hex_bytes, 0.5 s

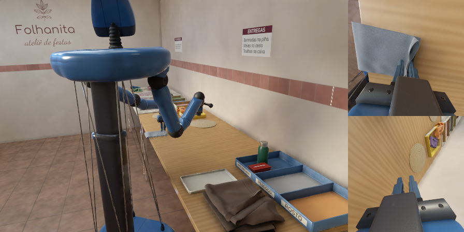R 175 512 1847, 5 71 70, 5 -71 71, 18. L -117 686 1979, -5 100 -1, 96 5 27, 15. Base. Camera 720, -1 28 96, 100 4 0

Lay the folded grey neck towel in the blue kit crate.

800800800800800800CE37F883D7D57007FA800B49800800800
